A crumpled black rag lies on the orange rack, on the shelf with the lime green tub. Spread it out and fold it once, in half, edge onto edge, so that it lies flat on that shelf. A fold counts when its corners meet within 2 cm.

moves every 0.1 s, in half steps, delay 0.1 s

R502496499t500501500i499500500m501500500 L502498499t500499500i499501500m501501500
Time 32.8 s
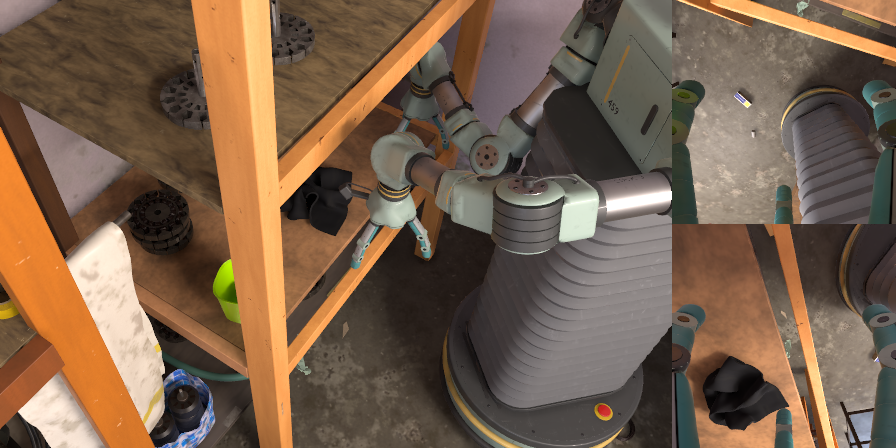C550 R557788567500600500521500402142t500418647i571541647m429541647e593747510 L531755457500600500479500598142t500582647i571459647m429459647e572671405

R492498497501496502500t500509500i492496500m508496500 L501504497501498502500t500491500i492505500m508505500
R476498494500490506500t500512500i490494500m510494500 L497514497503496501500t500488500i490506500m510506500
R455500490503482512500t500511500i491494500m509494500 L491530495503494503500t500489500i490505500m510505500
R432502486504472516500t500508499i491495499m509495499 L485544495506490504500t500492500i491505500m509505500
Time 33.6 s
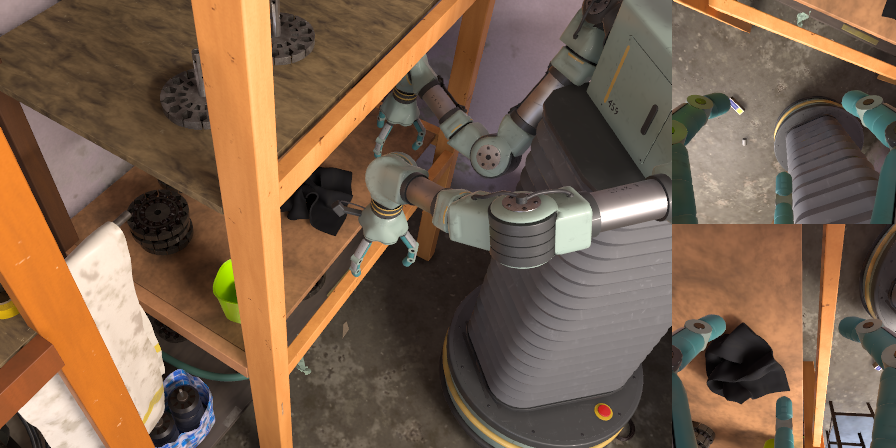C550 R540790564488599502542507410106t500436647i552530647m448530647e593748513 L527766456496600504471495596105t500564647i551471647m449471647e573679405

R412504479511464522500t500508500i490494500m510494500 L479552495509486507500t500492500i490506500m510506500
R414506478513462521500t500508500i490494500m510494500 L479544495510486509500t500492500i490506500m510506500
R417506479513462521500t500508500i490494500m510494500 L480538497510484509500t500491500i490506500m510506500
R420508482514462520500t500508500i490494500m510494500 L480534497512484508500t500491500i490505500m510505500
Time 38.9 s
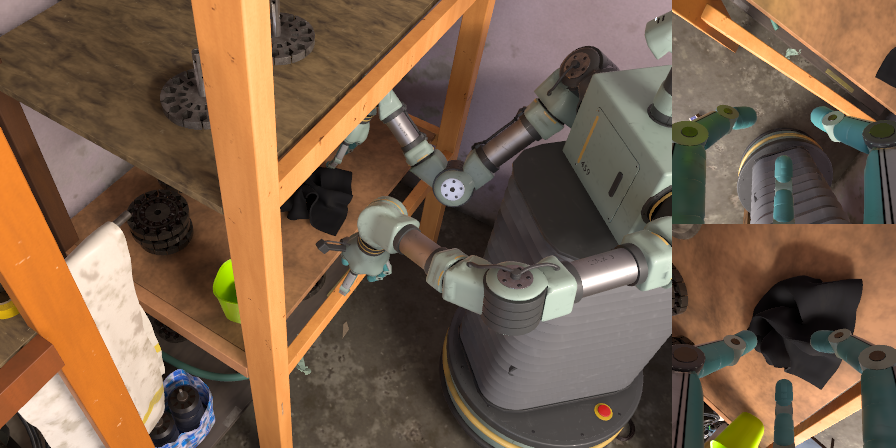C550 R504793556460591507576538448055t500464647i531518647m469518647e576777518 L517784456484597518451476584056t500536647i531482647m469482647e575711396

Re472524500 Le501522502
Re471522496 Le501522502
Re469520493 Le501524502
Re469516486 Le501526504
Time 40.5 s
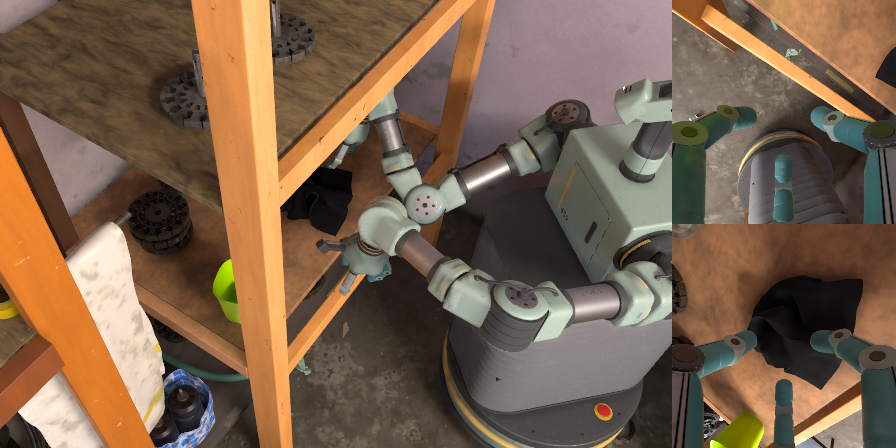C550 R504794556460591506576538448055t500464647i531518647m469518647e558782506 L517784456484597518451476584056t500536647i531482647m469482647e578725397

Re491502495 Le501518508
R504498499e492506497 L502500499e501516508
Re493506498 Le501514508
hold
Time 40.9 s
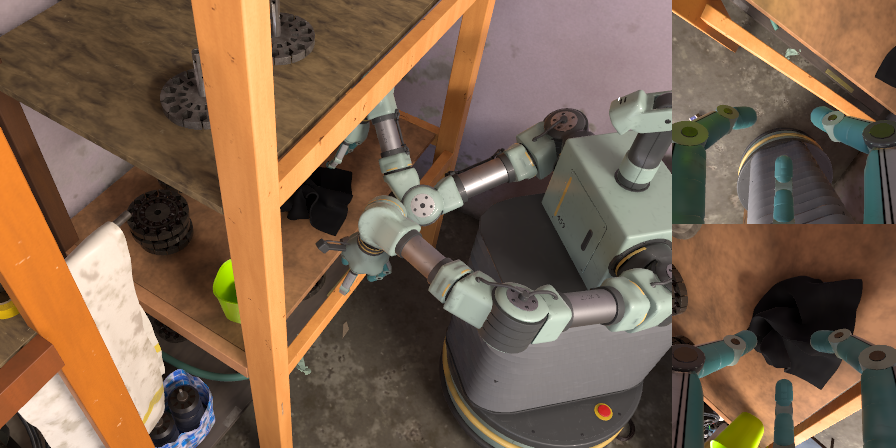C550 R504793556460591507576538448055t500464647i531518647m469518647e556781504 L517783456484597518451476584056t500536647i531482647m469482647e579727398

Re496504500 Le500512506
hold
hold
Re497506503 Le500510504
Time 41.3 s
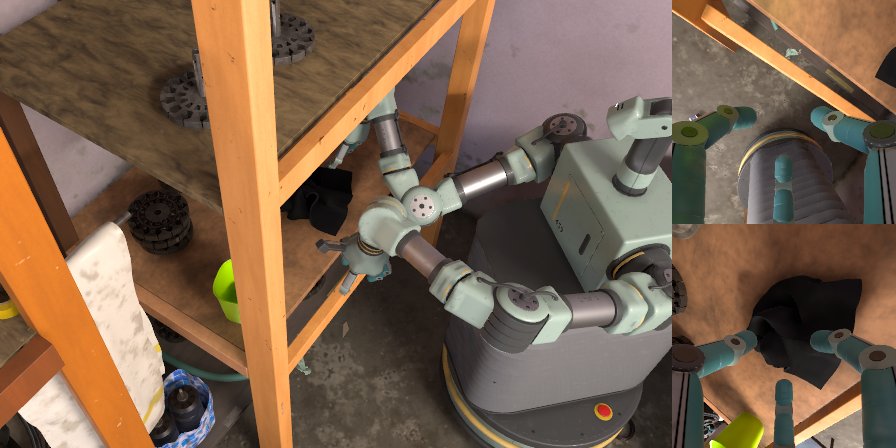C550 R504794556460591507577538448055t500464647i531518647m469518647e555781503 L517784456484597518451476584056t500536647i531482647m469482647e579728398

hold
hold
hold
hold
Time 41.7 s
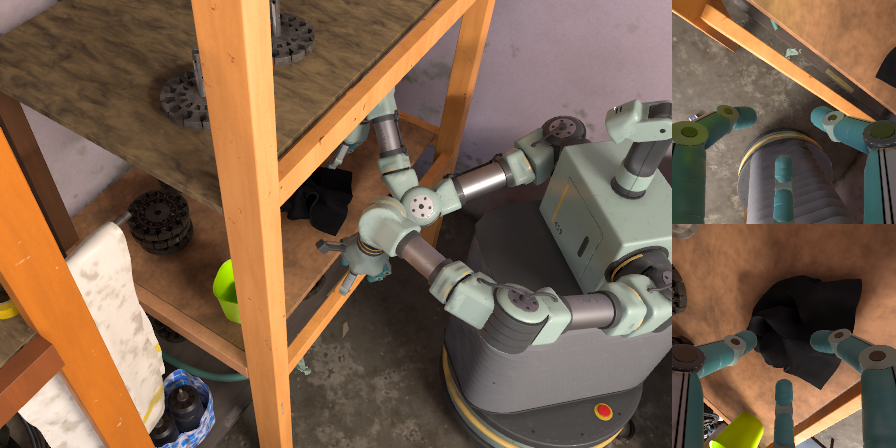C550 R504794556460591507576538448055t500464647i531518647m469518647e554781503 L517784456484597518451476584056t500536647i531482647m469482647e579729399

hold
R500504485498496494500e502488488
R501510465495492487500e504472473
R499518438491486478500
R500526418488480470500
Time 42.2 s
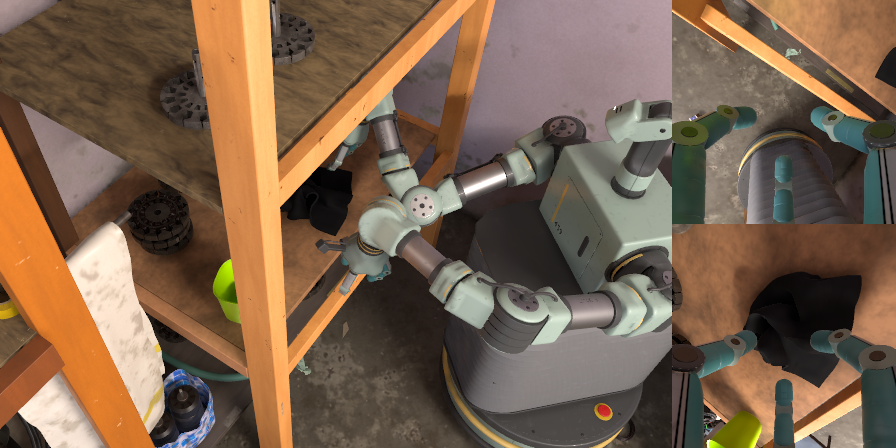C550 R504795554462592505578535449055t500464647i531518647m469518647e555779501 L517784456484597518451476584056t500536647i531482647m469482647e579729399

R498530406485476467500
R497534405482476466500
R497540411486478469500e508472476
R497550422489480472500e508488482
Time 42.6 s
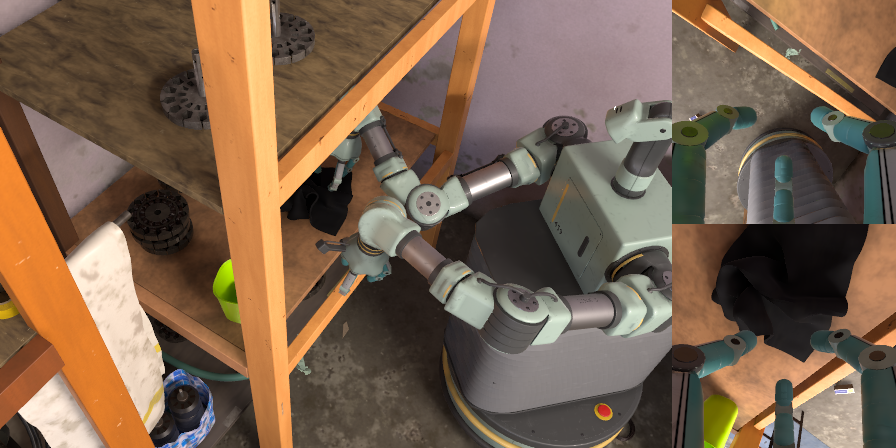C550 R504800540479598493589516457055t500464647i531518647m469518647e556772494 L517784456484597518451476584056t500536647i531482647m469482647e579729399

R498564434494482474500
R498570447498486477500
R499566460502488482500
R499552470502492488500
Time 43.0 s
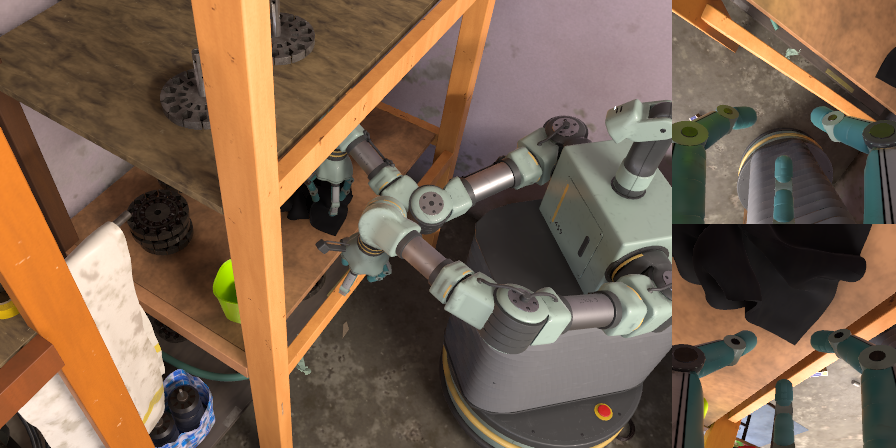C550 R503810527497599487594499466055t500464647i531518647m469518647e557771492 L517784456484597518451476584056t500536647i531482647m469482647e579729398

R500530483502496493500
hold
hold
hold
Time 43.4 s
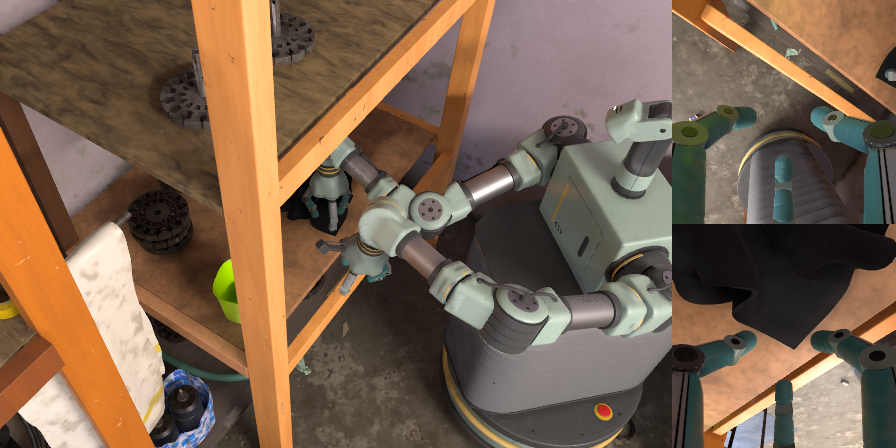C550 R503817524503599488595494470055t500464647i531518647m469518647e558776492 L517784456484597518451476584056t500536647i531482647m469482647e579729398

R503506501
R503518501
R503534501
R502544499
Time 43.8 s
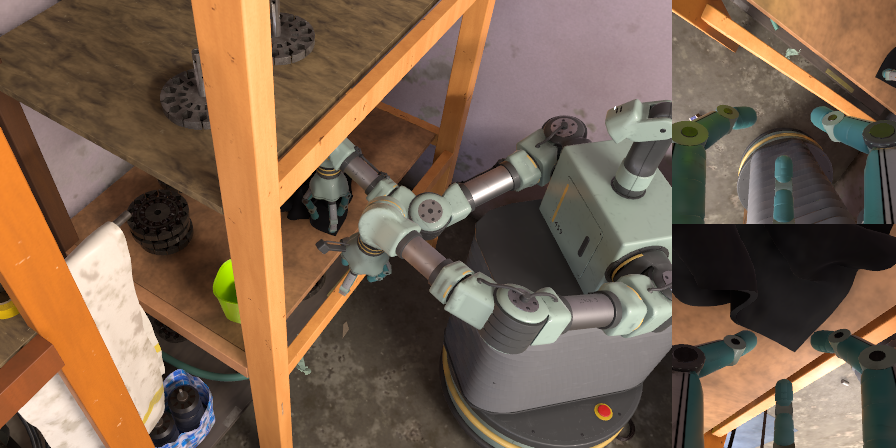C550 R503819524503599488595494470055t500464647i531518647m469518647e558777492 L517784456484597518451476584056t500536647i531482647m469482647e579729398

R502542499
R502534499
R501520502
R503512501
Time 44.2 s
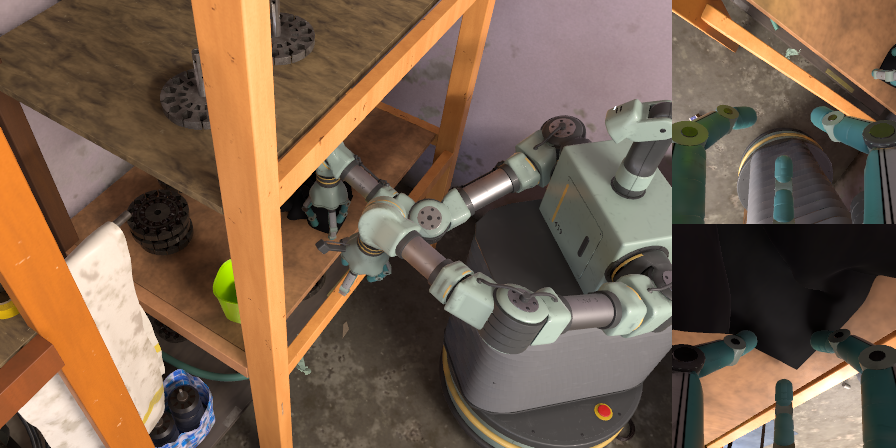C550 R503826523503599488595494470055t500464647i531518647m469518647e559783494 L517784456484597518451476584056t500536647i531482647m469482647e579729398

hold
Ri501500500
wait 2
R503502501t500499500
R503496501i501499501
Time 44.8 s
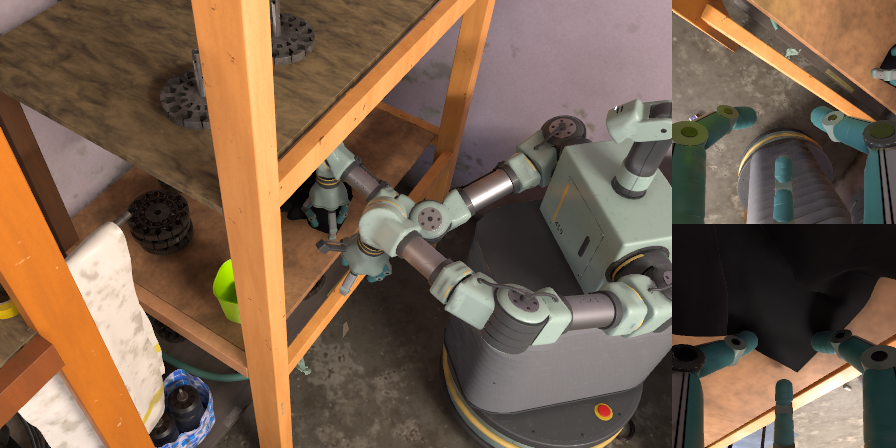C550 R503826523502599489595494470055t500465647i531519646m469518647e560784494 L517784456484597518451476584056t500536647i531482647m469482647e579729398

R503494501
hold
R502498499t500499500i502499500
R502500499t500503500i497497500m504498500
R503502501t500504500i496497500m505497500
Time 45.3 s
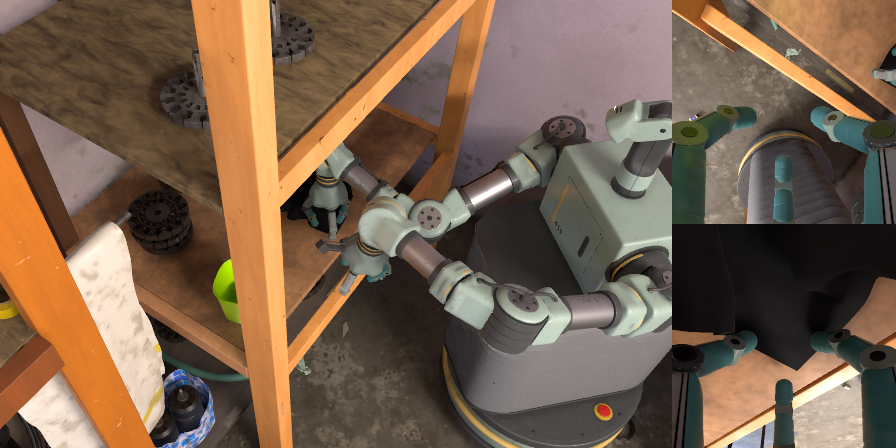C550 R503826524503599489595494470055t500464646i531518647m469518647e559783494 L517784456484597518451476584056t500536647i531482647m469482647e579729399

Rt500504500
R501500504t500504500i496498500m505497500
R501500504t500504500i496498500m505497500
R501500504t500504500i496498500m505497500
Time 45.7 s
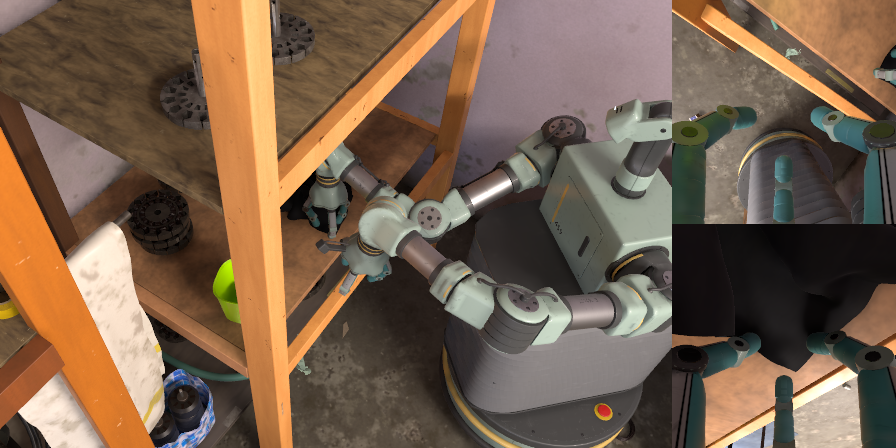C550 R503826524503599489595494470046t500468646i527516646m474515647e559784494 L517784456484597518451476584056t500536647i531482647m469482647e579729398

R501500504t500504500i496497500m505497499
R501500504t500504500i496497500m505497499
R501500504t500504500m505497500
R501500504t500504500i497497500 L503498501
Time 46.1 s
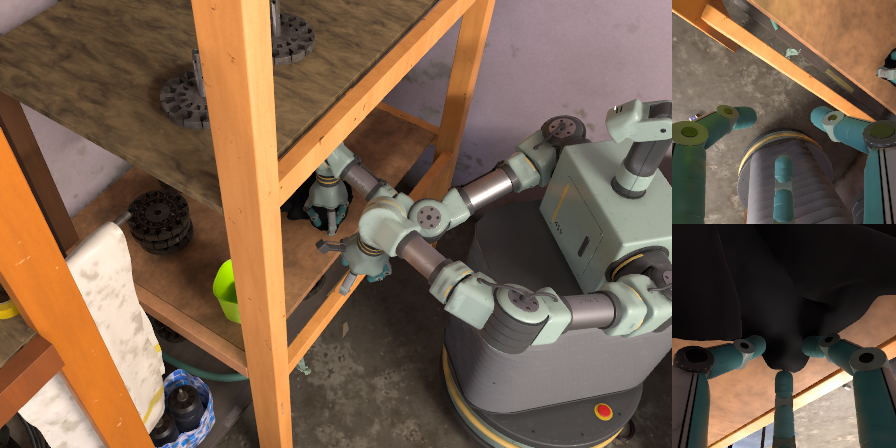C550 R503826524503599489595494470034t500473646i522513646m480512646e559784495 L517784456484597518451476584056t500536647i531482647m469482647e579729398

R501500504t500504500i497497500m504498500
R501500504t500504501i497498501m505497500
R501500504t500504501i497498501
R501500504t500504500i497497500m504497500
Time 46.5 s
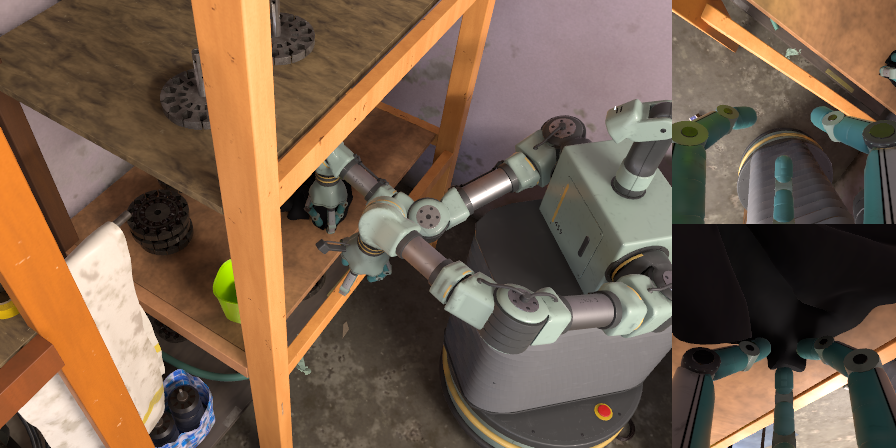C550 R503827525503599488595494470025t500478646i518511646m485509647e559784495 L517784456484597518451476584056t500536647i531482647m469482647e579729398

R501502504t500506500i496497500m505497500
R502502506t500505500i496497500m505497500
R502502506t500505500i496497500m505497500
R502502506t500505500i496497500m505497500
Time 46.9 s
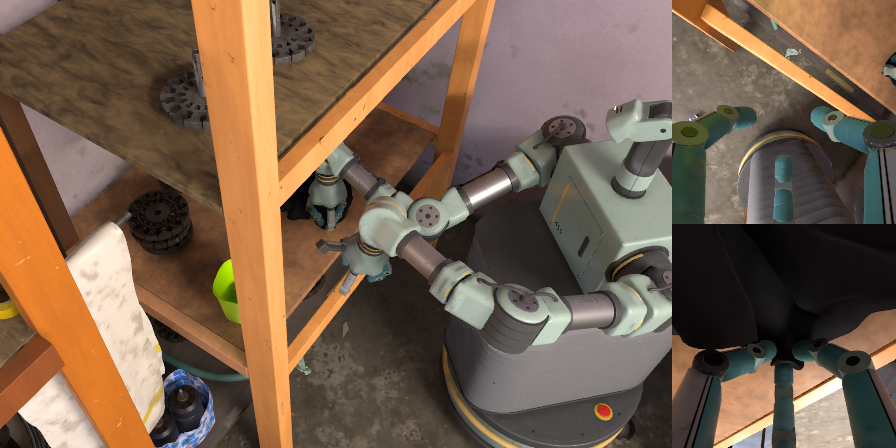C550 R503827526503599488595494470014t500484647i514509647m490506647e559784496 L517784456484597518451476584056t500536647i531482647m469482647e579729398

Rt500506500i496497500m506497499
R501502504t500504500i495496500m503499499
R502504506t500501499i494495499
Rt500504498i497497498m505497497
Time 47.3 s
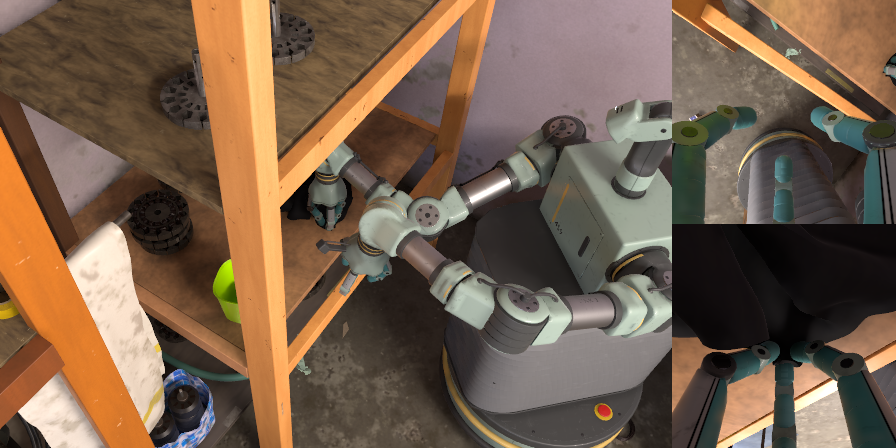C550 R502826526502599488595494470010t500487648i512508648m491506649e558784496 L517784456484597518451476584056t500536647i531482647m469482647e579729398

R501502504t500512494i488491492m516490491
R503490501t500520489i479486484m526485482
R503476501t500525485i472482477m532481474
R503476501m531482475
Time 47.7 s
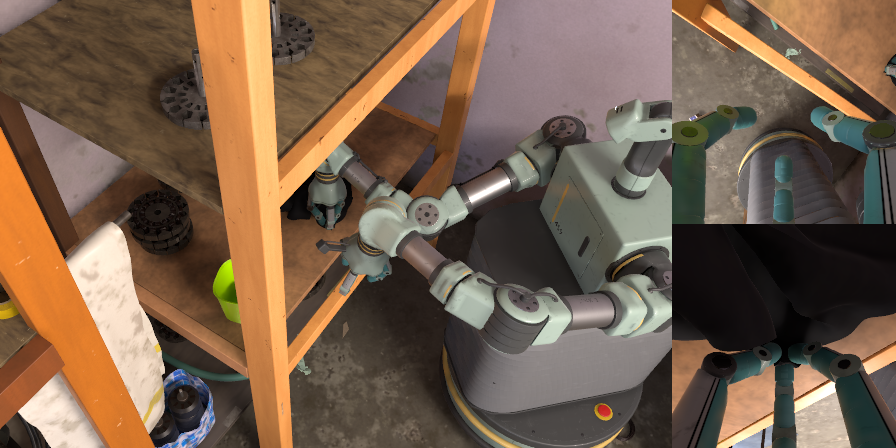C550 R502826527503599488595494470006t500489646i510507647m491506648e558783496 L517784456484597518451476584056t500536647i531482647m469482647e579729399

Rt500522487
hold
hold
hold
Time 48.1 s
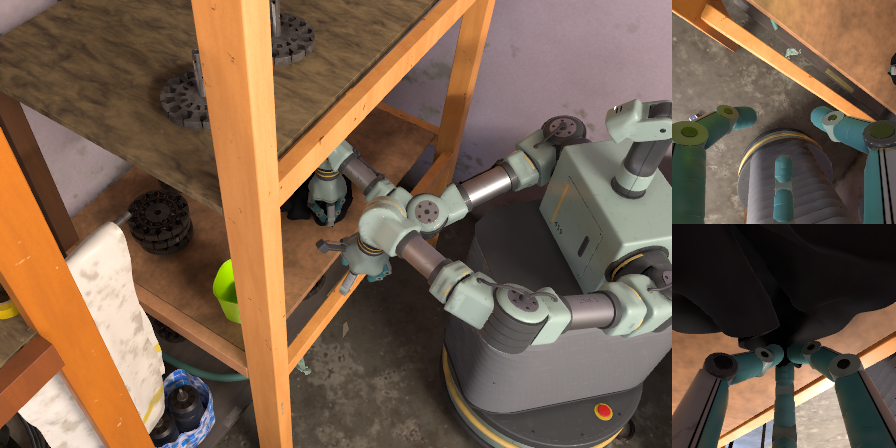C550 R502824527503599488595494470005t500491646i510507647m492506648e558781496 L517784456484597518451476584056t500536647i531482647m469482647e579729399

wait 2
Re497490499
Re496470491
Re498454484
R502496499e496444484
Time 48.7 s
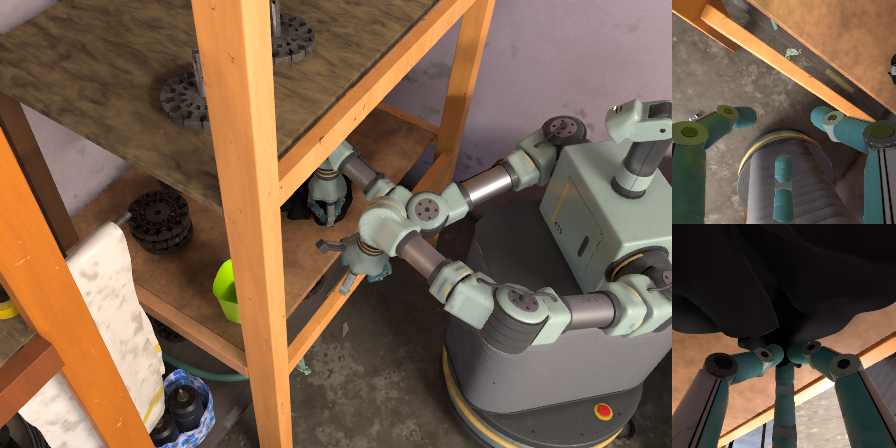C550 R502824527503599488595494469005t500491646i510507647m492506648e558779495 L517784456484597518451476584056t500536647i531482647m469482647e579729398

Re497440486
Re494438491
Re497436493
Re497434497
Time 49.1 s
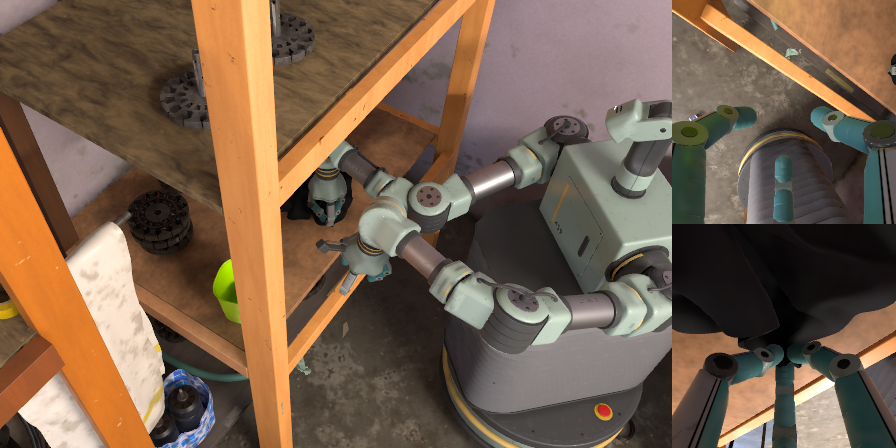C550 R502824527503599488595494470005t500491646i510507647m492506648e557769492 L517784456484597518451476584056t500536647i531482647m469482647e579729398

Re494436502
R503496501e497434508
Re496434512
Re496436517
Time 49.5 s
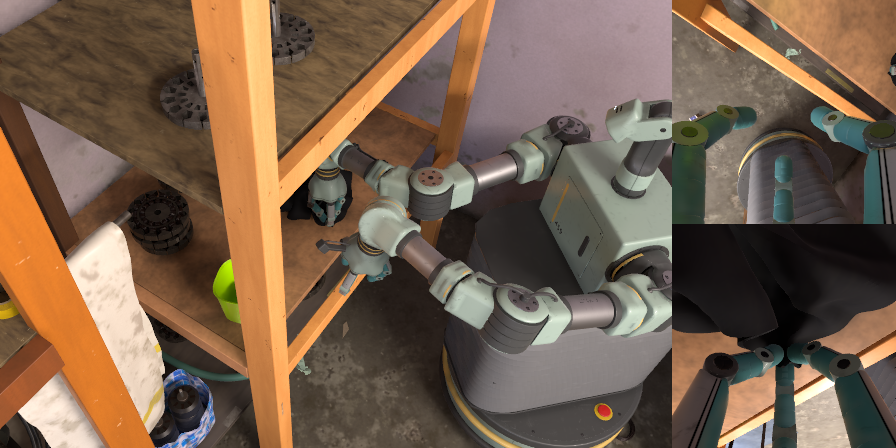C550 R502823527503599488595494470005t500491646i510507647m492506648e557757491 L517784456484597518451476584056t500536647i531482647m469482647e579729398

Re494434524
R502496499e494438528
Re494440533
Re495442536
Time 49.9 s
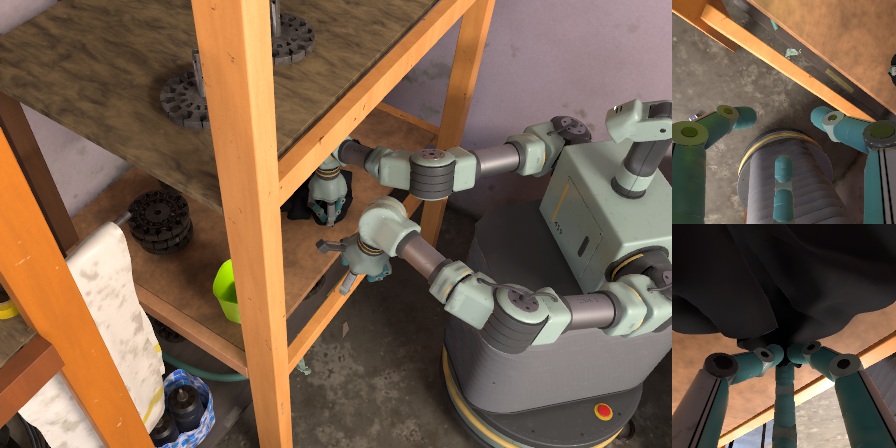C550 R502824527503599488595494469005t500491646i510507647m492506648e556745494 L517784456484597518451476584056t500536647i531482647m469482647e579729398

Re495444541
R498488501499500503500e496450540
R493472505498506505500e500460528
R485448512496512512500e505462517
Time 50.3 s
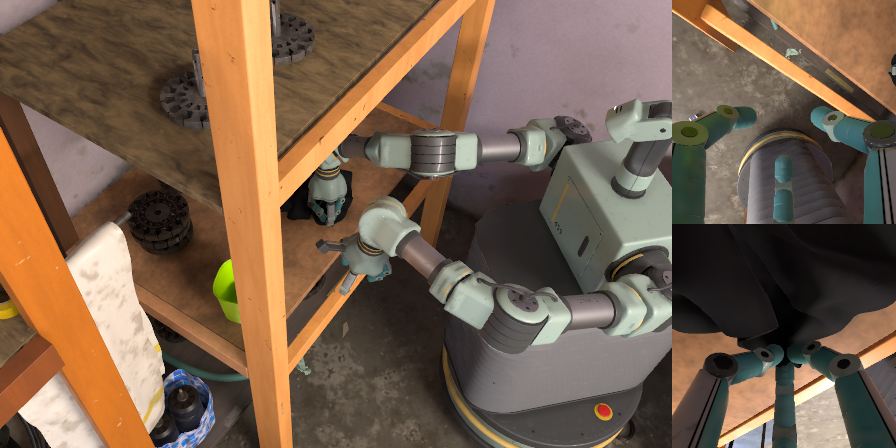C550 R502823527502599488595494469005t500491646i510507647m492506648e556735500 L517784456484597518451476584056t500536647i531482647m469482647e579729398

R478424520494518517500e510454515
R471408524491524521500
R467398526490526523500
R467398526490526523500
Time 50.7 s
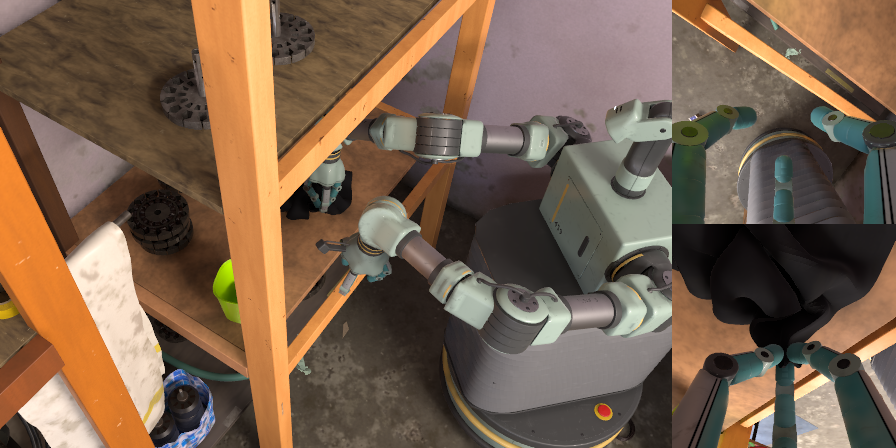C550 R498811530491598484591502459005t500491646i510506647m492506648e558726503 L517784456484597518451476584056t500536647i531482647m469482647e579729398

R468400523489528526500
R469402521487528527500
R471404518486530529500
R468406517484530530500
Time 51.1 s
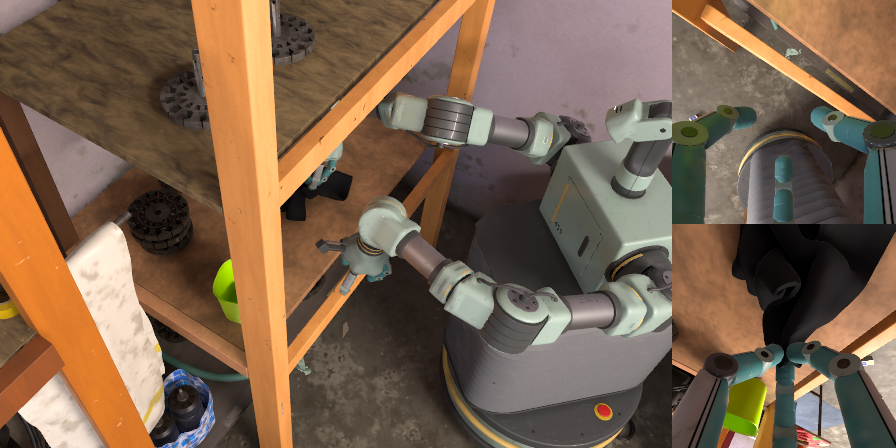C550 R491794534474595481582512445004t500491646i510506647m492506648e561717505 L517784456484597518451476584056t500536647i531482647m469482647e579729398

R469406514483530528500
R468408512481530529500e519464510
R502496499500500500500
hold
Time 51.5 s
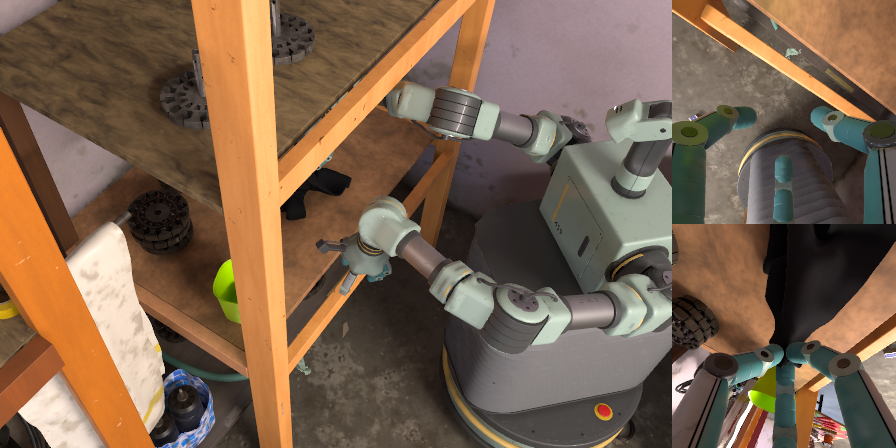C550 R488786535463591479575516436004t500491646i510505647m492506648e564712506 L517784456484597518451476584056t500536647i531482647m469482647e579729398

hold
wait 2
R502496499500500500500
R503498501e493518492
Re490526487
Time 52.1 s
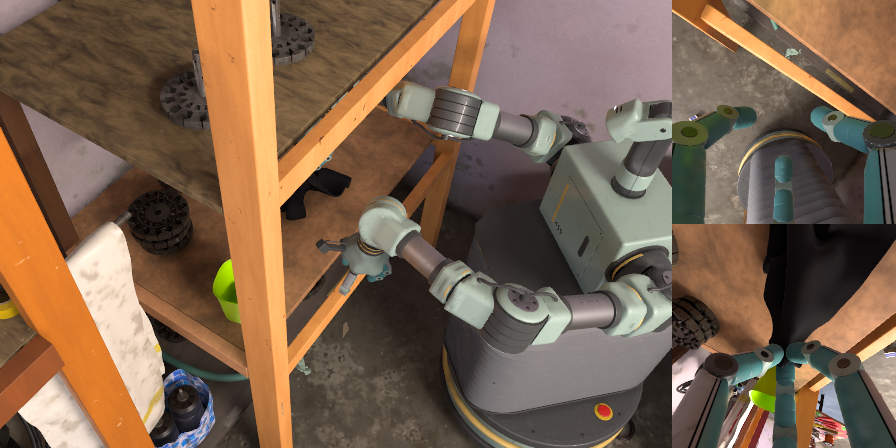C550 R488786535463590479575516436004t500491646i510505647m492506648e564712506 L517784456484597518451476584056t500536647i531482647m469482647e579729399

R504500499e488532481
Re490526487
R501496497
hold
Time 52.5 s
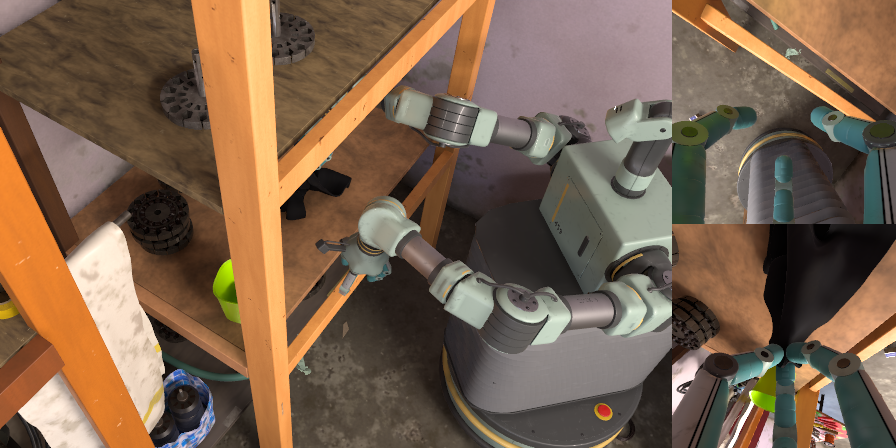C550 R488786535463591479575516436004t500491646i510505647m492506648e562716503 L517784456484597518451476584056t500536647i531482647m469482647e579729399

R502496499
hold
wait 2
Re493518494
Re486540482
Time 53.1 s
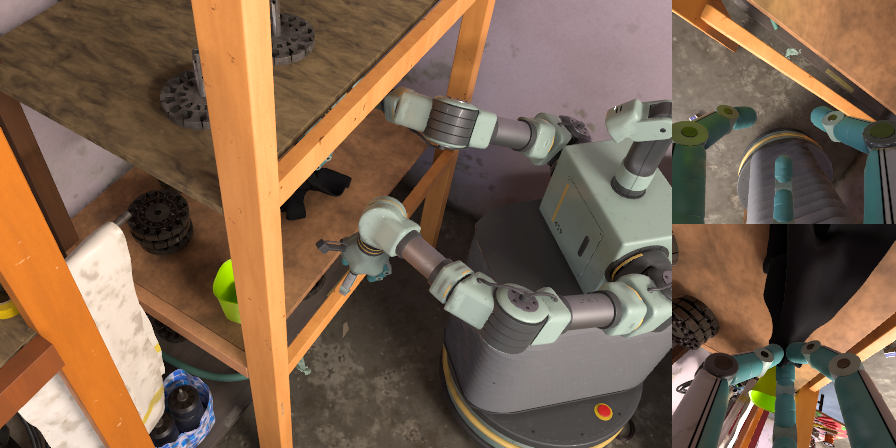C550 R488786535463591479575516436004t500491646i510505647m492506648e562716503 L517784456484597518451476584056t500536647i531482647m469482647e579729398

Re479564474
Re478576470
Re479580474
Re480584478
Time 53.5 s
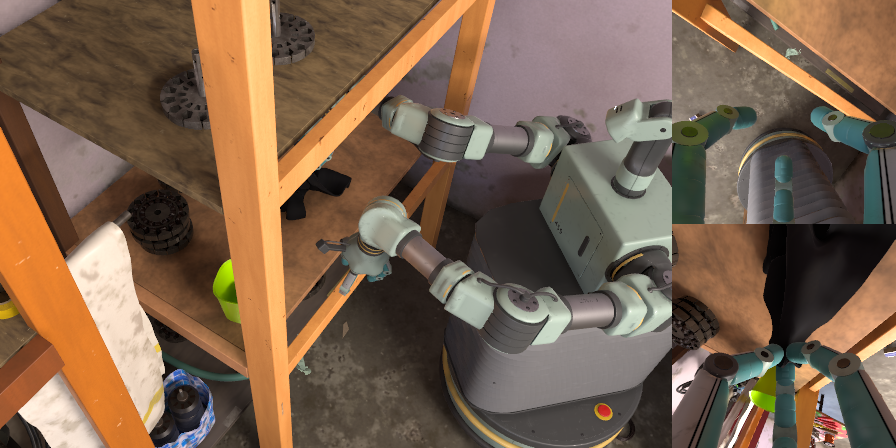C550 R488786536463591479575515436004t500491646i510505647m492506648e560724499 L517784456484597518451476584056t500536647i531482647m469482647e579729398

Re478586487
Re478588494
Re480584499
Re484584502
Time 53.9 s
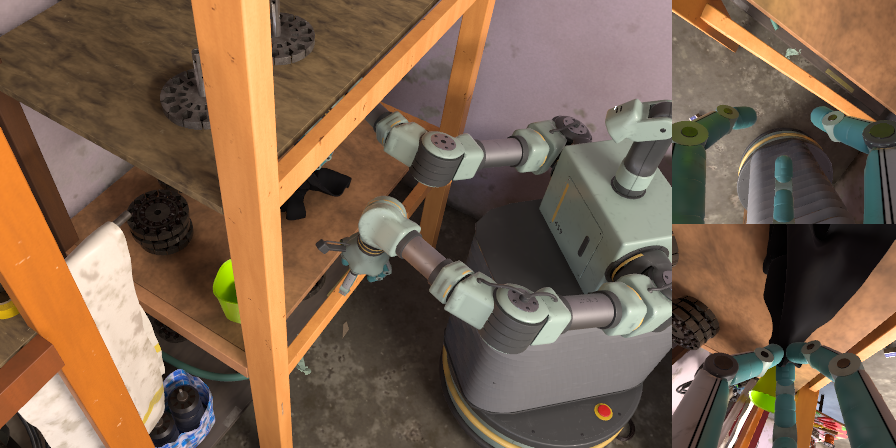C550 R488786536463591479575516436004t500491646i510505647m492506648e557737496 L517784456484597518451476584056t500536647i531482647m469482647e579729398

Re483580511
Re483584517
Re485580521
Re485578527 Le497502503
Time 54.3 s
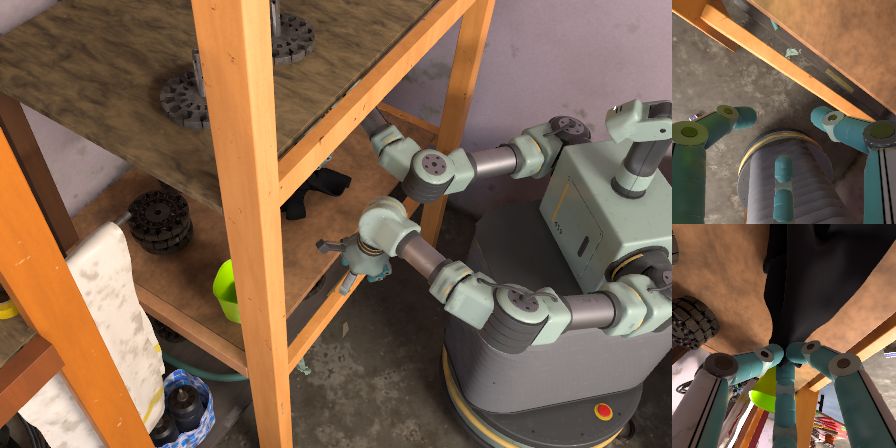C550 R488786535463591479575516436004t500491646i510505647m492506648e554750497 L517784456484597518451476584056t500536647i531482647m469482647e579729398

R502496499e486570531
Re488568535
Re491564536
hold
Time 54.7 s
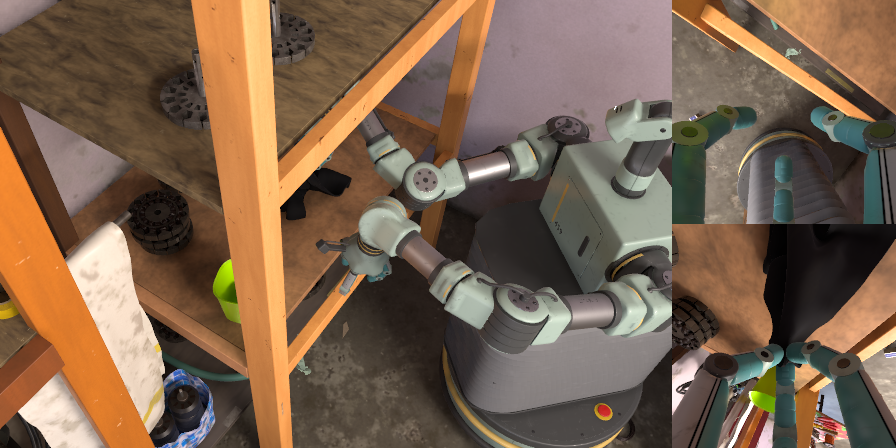C550 R488786535463591479575516436004t500491646i510505647m492506648e552762501 L517784456484597518451476584056t500536647i531482647m469482647e579729398

hold
hold
hold
hold
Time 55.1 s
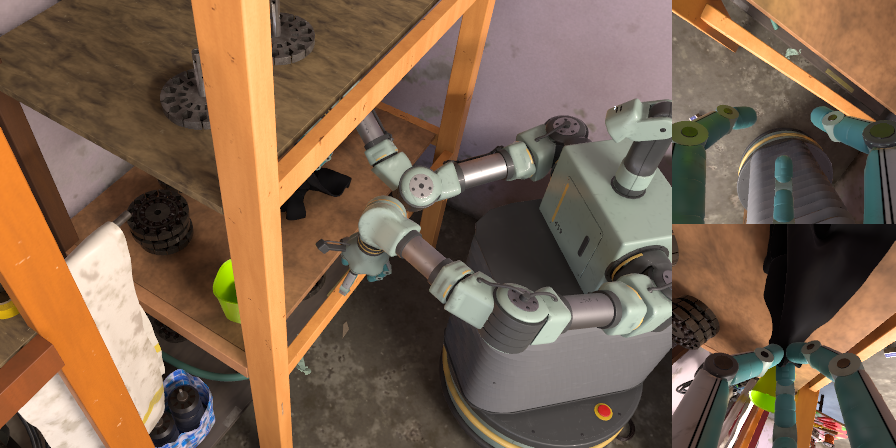C550 R488786535463591479575515436004t500491646i510505647m492506648e552767503 L517784456484597518451476584056t500536647i531482647m469482647e579729398

R502496499
R500492496496506501500
R499484486491514504500
R499476475481524505500
R498466462473534508500e508508482
R498456451466542511500e512508471
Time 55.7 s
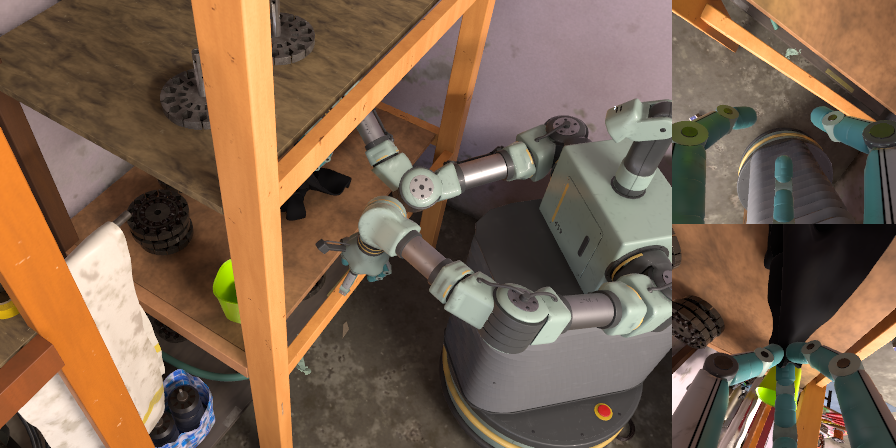C550 R487784533461589477570513430004t500491646i510505647m493506648e552767503 L517784456484597518451476584056t500536647i531482647m469482647e579729398

R500446440461546515500e517518466
R504440434460546518500e521530461
R509440430461544520500i472485479e523536461
R512440433463538521500e525544464
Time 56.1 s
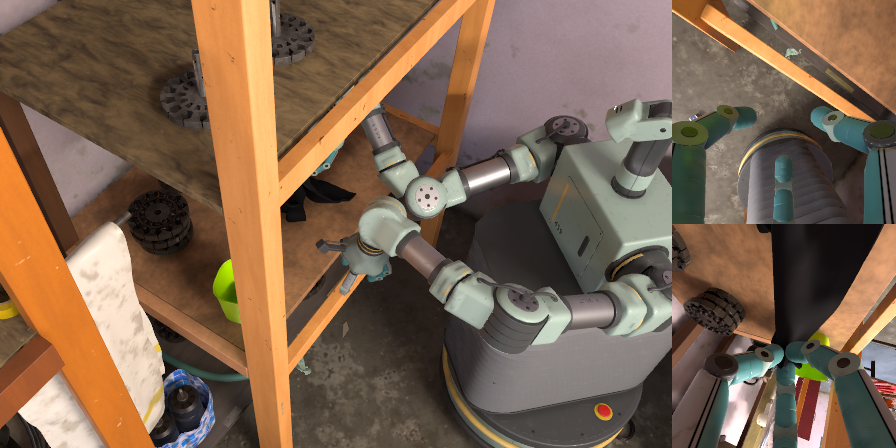C550 R486777524447580471550502413004t500491646i510505646m493506648e555769497 L517784456484597518451476584056t500536647i531482647m469482647e579729398

R516444438468530521500e522540470
R516450447475522518500
R515460457481516516500
R514472469487510511500
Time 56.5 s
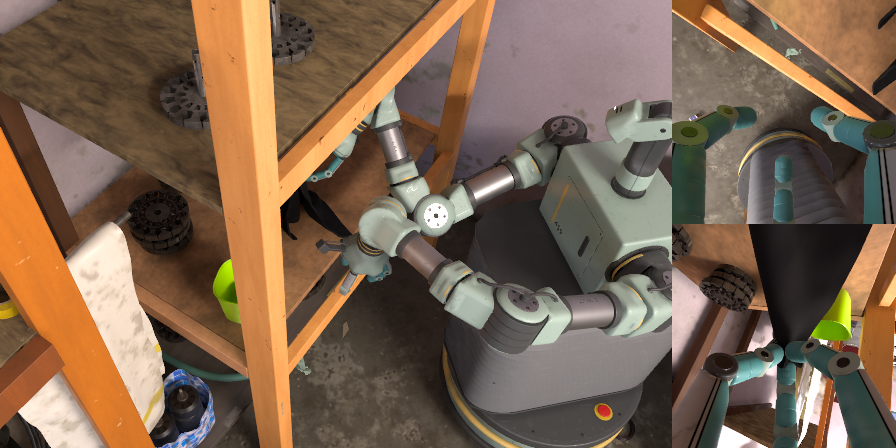C550 R488767513432567469532489406004t500491646i511504646m493506648e559774490 L517784456484597518451476584056t500536647i531482647m469482647e579729398

R510482483491506506500
hold
hold
hold
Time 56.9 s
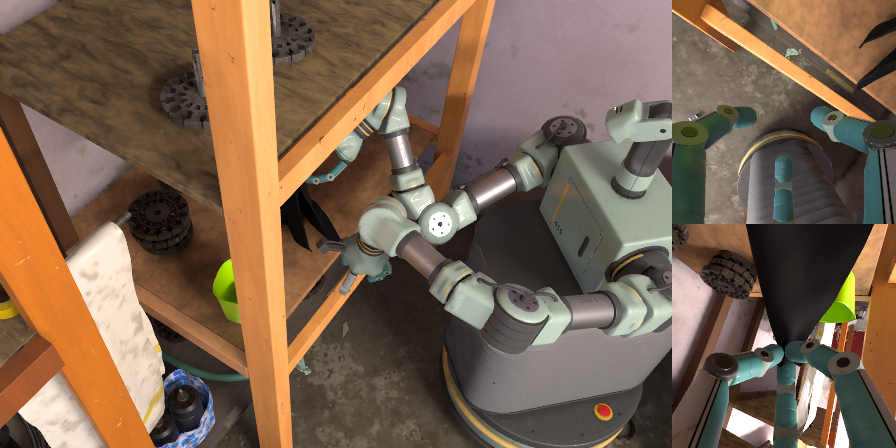C550 R489764509428562469528485405004t500491646i511504646m493507648e561776488 L517784456484597518451476584056t500536647i531482647m469482647e579729399

hold
hold
hold
R503496503
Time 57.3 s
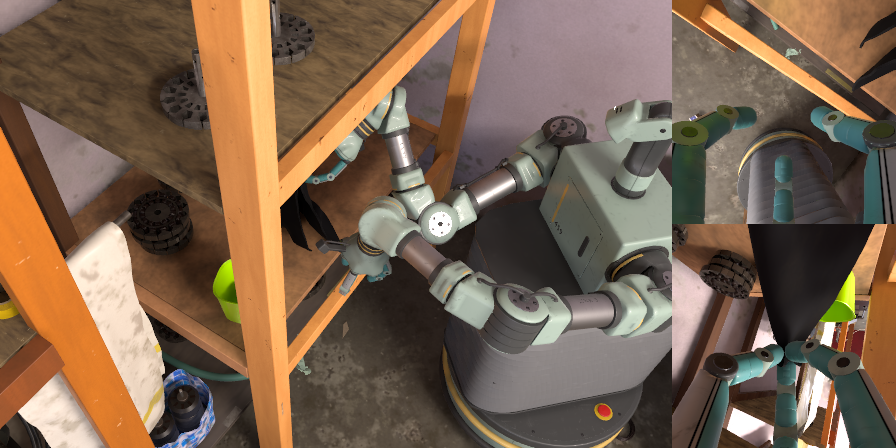C550 R489764509428562469528485405004t500491646i511504646m493507648e561776488 L517784456484597518451476584056t500536647i531482647m469482647e579729399

hold
hold
hold
hold
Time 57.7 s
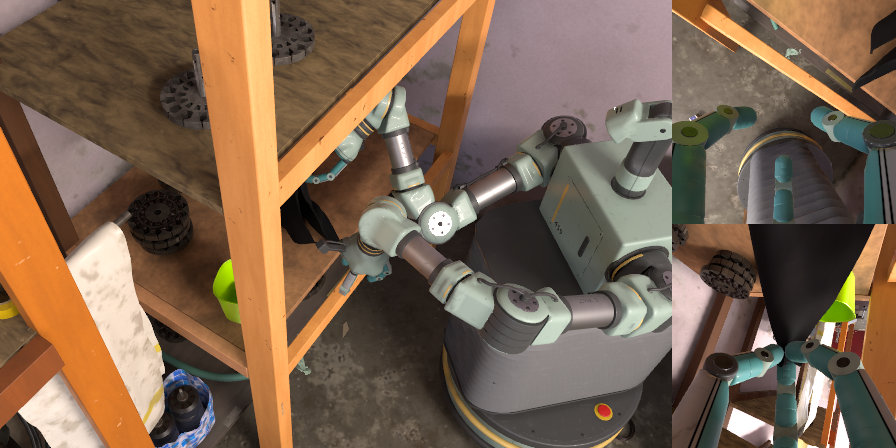C550 R489763509428562469528485405004t500491646i511504646m493507648e560776488 L517784456484597518451476584056t500536647i531482647m469482647e579729399

hold
hold
hold
hold
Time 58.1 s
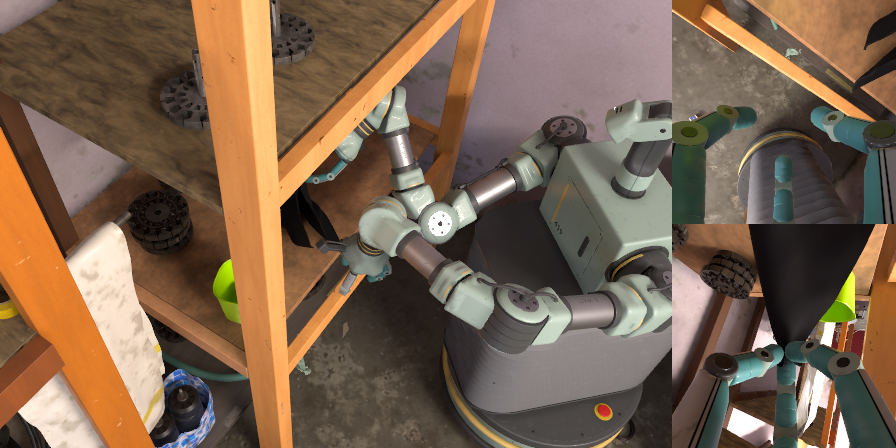C550 R489763509428562469528485405004t500491646i511504646m493507648e560776488 L517784456484597518451476584056t500536647i531482647m469482647e579729398

hold
hold
hold
hold
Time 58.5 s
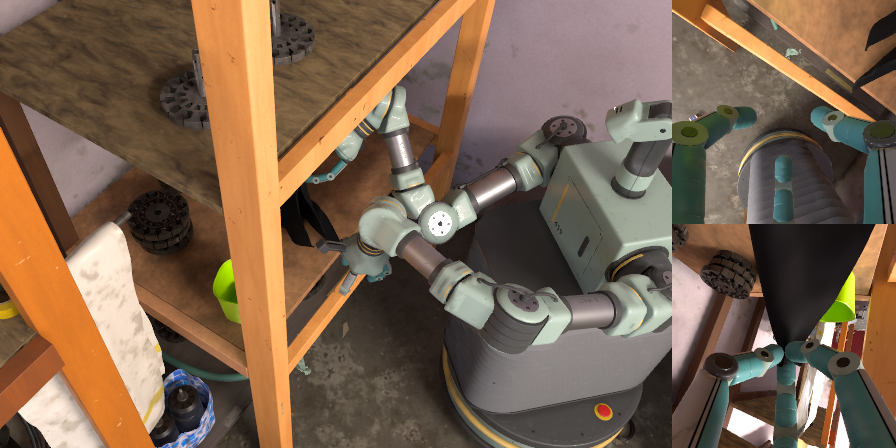C550 R489763509428562469528485405004t500491646i511504646m493507648e560776488 L517784456484597518451476584056t500536647i531482647m469482647e579729398

hold
hold
hold
hold
